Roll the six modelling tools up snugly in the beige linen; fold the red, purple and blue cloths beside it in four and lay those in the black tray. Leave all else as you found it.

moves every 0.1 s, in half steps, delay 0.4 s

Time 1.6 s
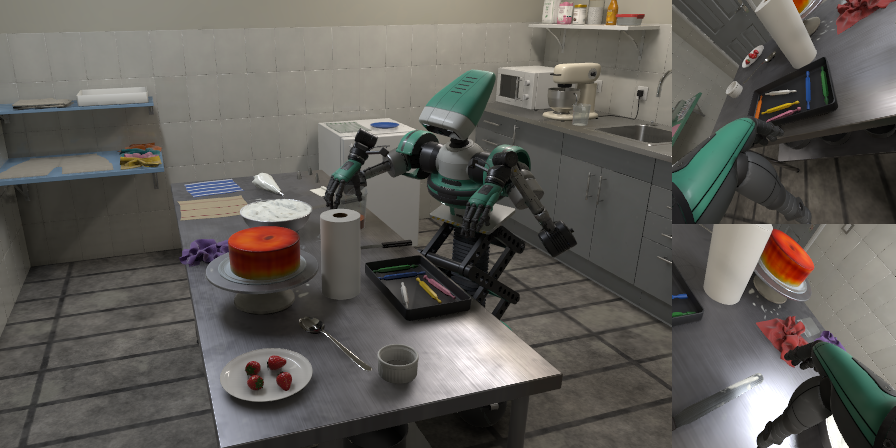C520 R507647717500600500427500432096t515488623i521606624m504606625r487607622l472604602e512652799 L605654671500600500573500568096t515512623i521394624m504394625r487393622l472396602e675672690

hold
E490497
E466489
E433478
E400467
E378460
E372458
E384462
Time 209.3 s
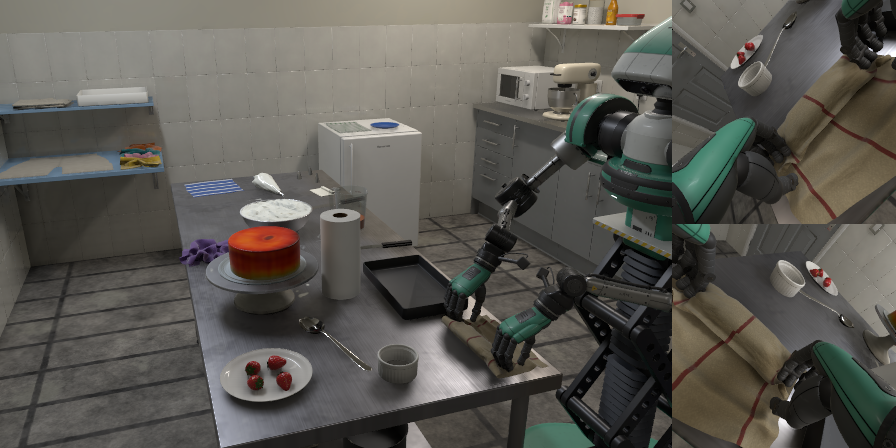C520 R581682580500600500411500454023t515528624i520567624m504565625r487565622l473567609e633631672 L596683534501600500600499506023t515472625i520432624m504435626r488436622l473433609e703640518

Ri500500501m500501501l500503500 Li501502501
Ri500501501 Li501502500
R500498500 L500498500i501502500
R502492501t500498501 L500492500
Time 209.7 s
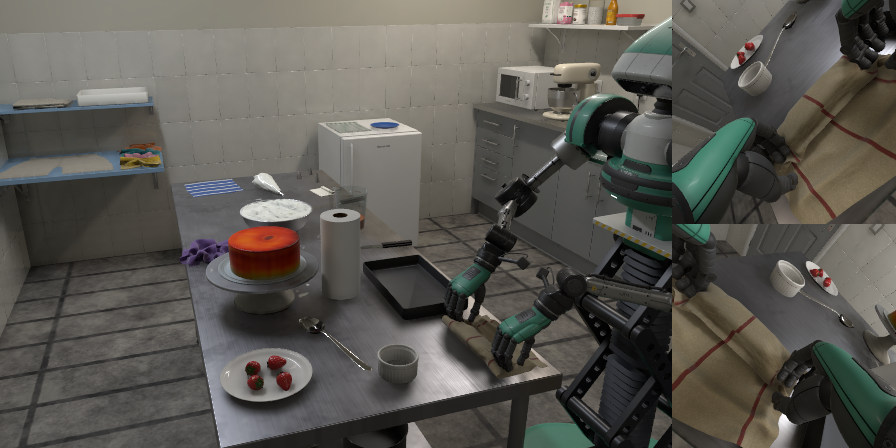C520 R581682580500600500411500454009t516539622i521563624m504563625r487563622l473564609e633631672 L596683534501600500600499506022t515471625i520433625m504436626r488435622l472433609e703640518

R501486503 L503486499500498500500i500502500
R503478505 L504476499i500501500
R506474506e492490512 L508472500
R519476506 L517476505499500502500
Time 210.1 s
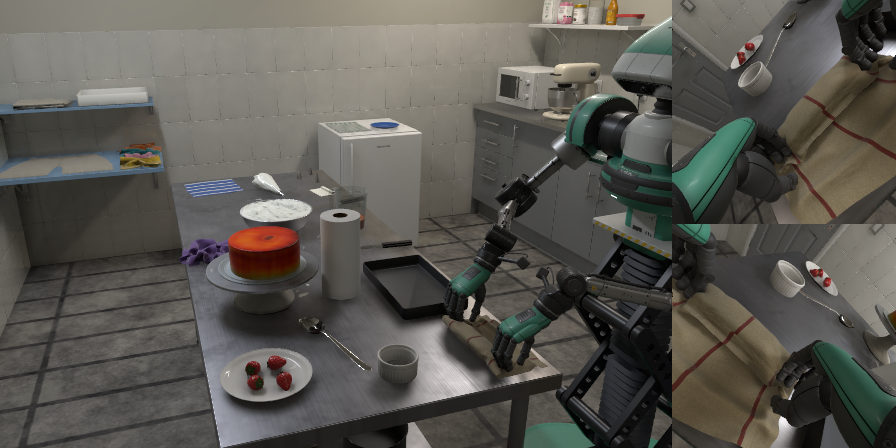C520 R581682580500600500411500454019t515530624i521565625m504564625r487565622l472567609e633631672 L596683534501600500600499506021t515471625i521435625m504436626r488435622l472433609e703640518

R531486508 L528486511
R543494511 L539492516
R545496510 L542496519
R539498508 L536496518
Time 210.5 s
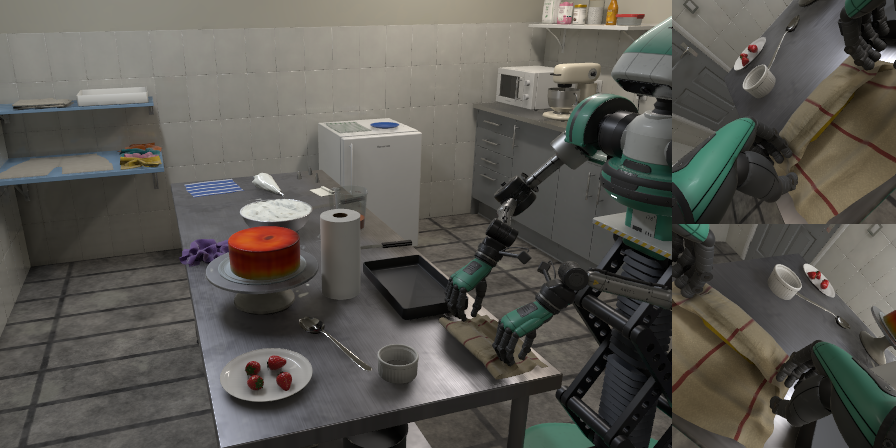C520 R582678581500600500411500454020t515529625i521564625m504564625r487565622l472567609e632630674 L597678534500600500600500507020t515471625i521436625m504436626r488435622l472433609e705640517

R527498506 L524498512
R513500504 L511498505
R504500501 L503500503
hold
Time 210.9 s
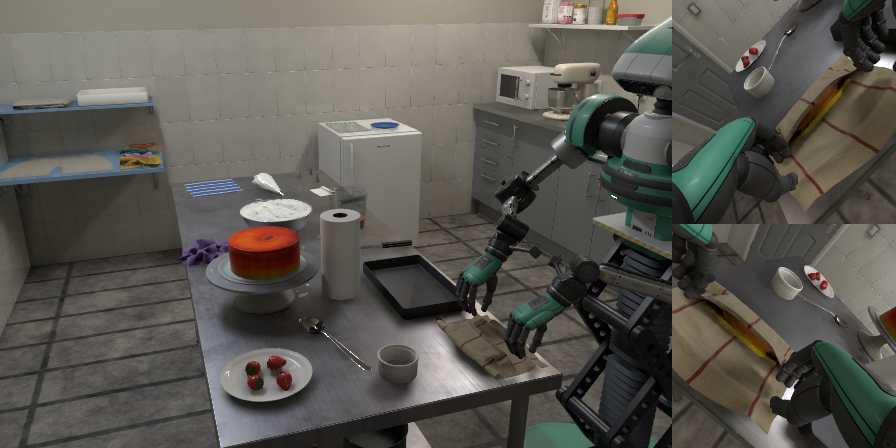C520 R590676583500600500411500454020t515529625i521564625m504564625r487565622l472567609e635631678 L605676537499600499600501507020t515471625i521436625m504436626r488435622l472433609e712641517

hold
R492494491500494500500t500504500i500497500m500497500r500496500l500497500 L491494501500504500500t500496500i500503500m500504500r500503500l500503500
R484486483500490500500t500506500i500495500m500495500r500494500l500495500 L480488502500508500500t500494500i500505500m500505500r500505500l500505500
R475480473498484499500t500506500i500495500m500495500r500494500l500495500 L466482502503512499500t500494500i500505500m500505500r500505500l500505500
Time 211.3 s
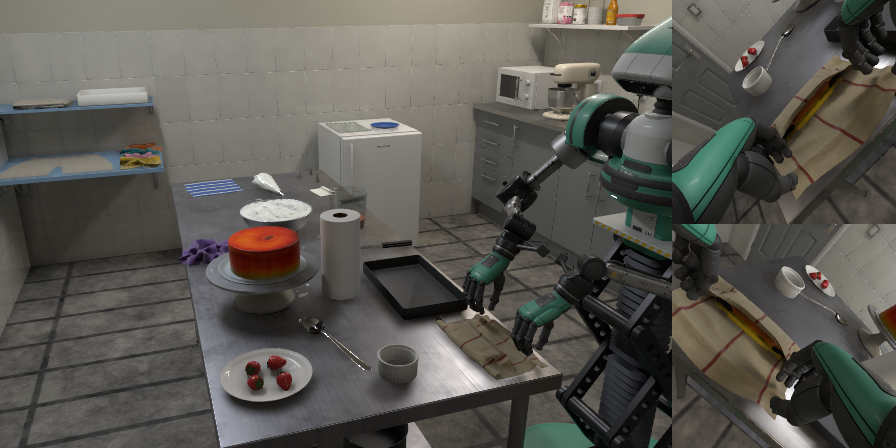C520 R593676584500600500411500454020t515529625i521564625m504564625r487565622l472567609e636631678 L607676538500600499600500507020t515471625i521436625m504436626r488435622l472433609e713641517

R466474467498478499500t500505500i500495500m500495500r500494499l500495500 L455478503503516499500t500495500i500505500m500506500r500505500l500505500
R461478465500476500500t500505500i500495500m500495500r500494500l500495500 L451478504500520500500t500495500i500505500m500506500r500505500l500505500
R459484464499478502500t500505500i500495500m500495500r500494500l500495500 L451484502500520500500t500495500i500505500m500506500r500505500l500505500
R460494469499480502500t500505500i500495500m500495500r500495500l500495500 L450494499500516500500t500495500i500506500m500506500r500505500l500505500
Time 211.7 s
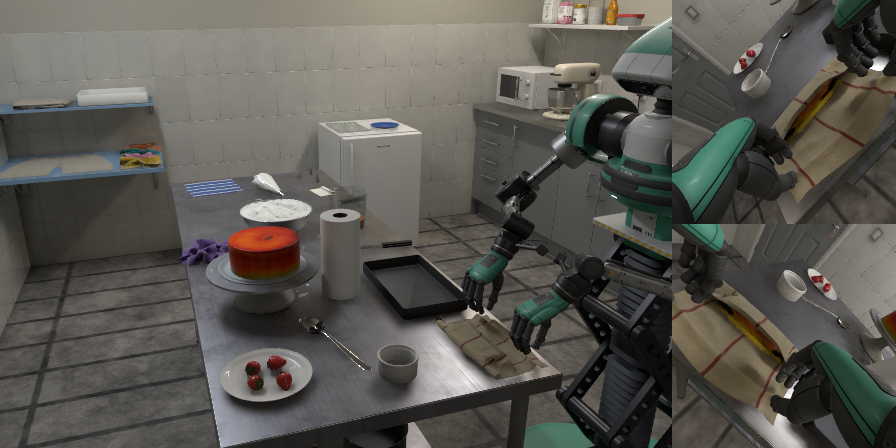C520 R591674581500600500414500449013t515533625i521561625m504561625r487560622l472563609e633630676 L605675539500600499600500503012t515467625i521439625m504440626r488439622l472437609e709640516

R459502470498480499500t500505500i500494500m500495500l500495500 L451502497500514500500t500498499i500502499m500501499r500505500l500505500
R458506472498480499500t500505498i500497499m500498499 L451504497500516500500t500494498i500504499m500502499
R461506471499482502500t500506498i500496498m500498499 L453506498501516503500m500502499
R470504476499486502500 L463506497501512503500
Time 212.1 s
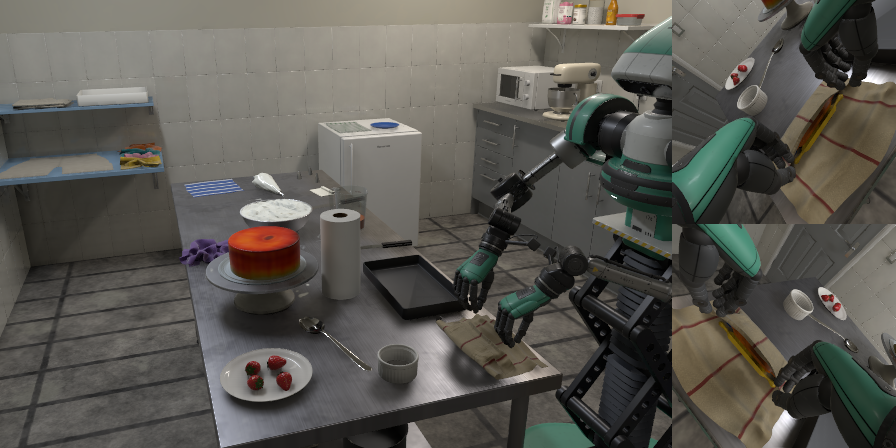C520 R583671574500600500423500436001t515539625i521555626m504555626r487553622l472557609e628626670 L595671539501600500599499490000t515461625i521445626m504447626r487445622l472443609e698638516

R479502485500492500500t501506499m500498500 L475504499i499503499
R490500493500496500500m500499500 L487500500500504500500
Rt501505499
Rt501504499
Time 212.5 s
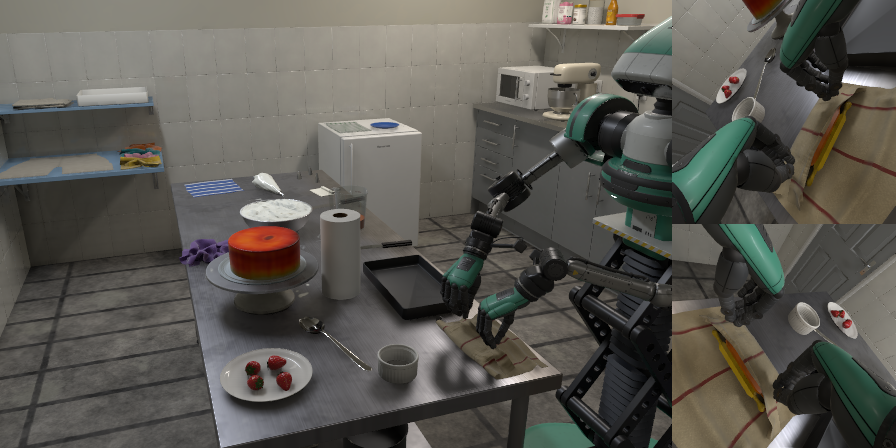C520 R574672568500600500433500426000t515541624i521550626m504551625r487551622l472553609e625624663 L584673539501600500598499479000t515458624i522448626m504449625r487449622l472447609e689635517

hold
Lt501496499
hold
hold
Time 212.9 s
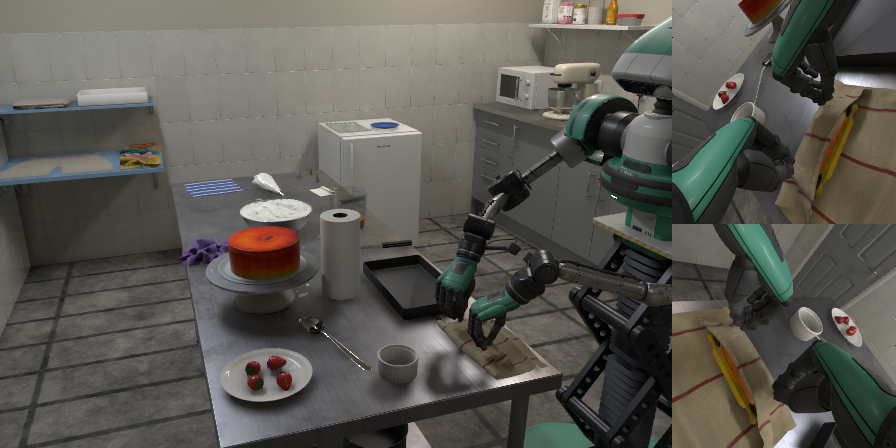C520 R572672566500600500435500424000t514541625i521550625m504550625r487551622l472553609e624623662 L582673538501600500597499476000t515458624i521448625m504450625r487449622l472447609e687635518

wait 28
R502506501 L503506499
R504512501 L503512499
R506518502e501502504 L504516499499498502500
R506520502 L504516501
R507516504 L508512502
R511510504 L509508505
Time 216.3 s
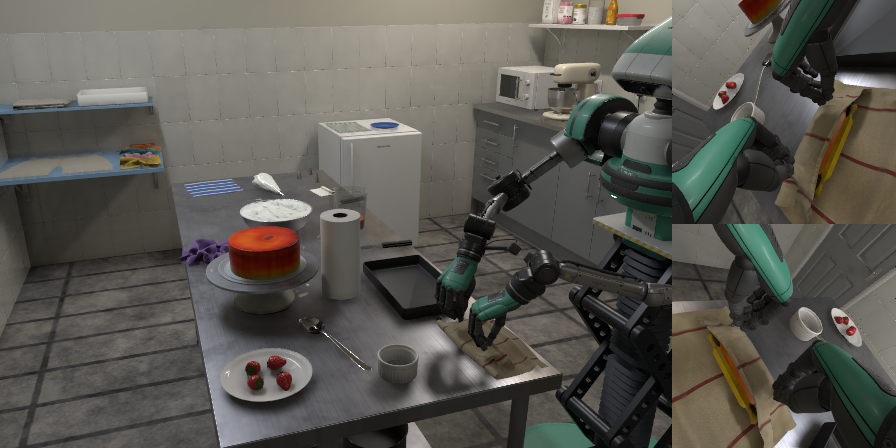C520 R573673567500600500435500424000t514541625i521550625m504550625r487551622l472553609e625624662 L582674538501600500597499476000t515458624i521448625m504450625r487449622l472447609e688635518

R515504505 L515504507
R517504505t501508498i500498499m500499500r500496500l500496500 L517502505
R519502508 L517500505
R519502506 L517502505r500504500l501504500
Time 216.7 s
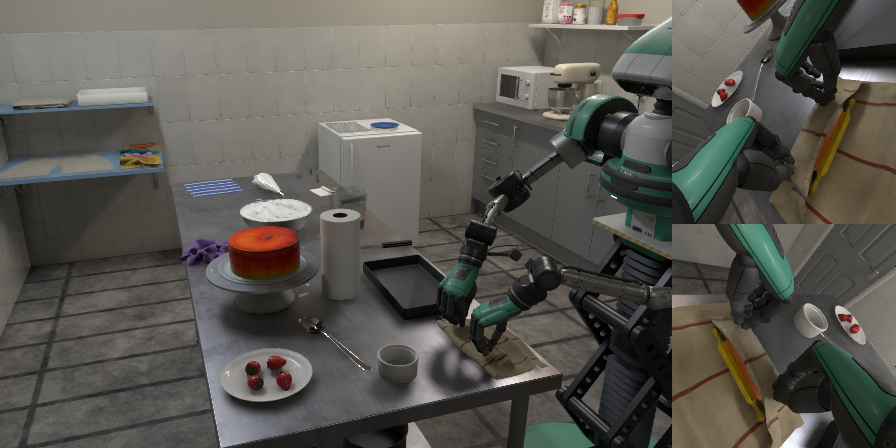C520 R574676567500600500435500424000t514541625i521550625m504550625r487551622l472553609e625624663 L583677538500600500597500477000t515458624i521448625m504450625r487449622l472447609e689636518

R517502505m500498499 L519502508
R517502507500500500500t501508498 L517502507
R517500507 L517502505
R517500507 L518502503
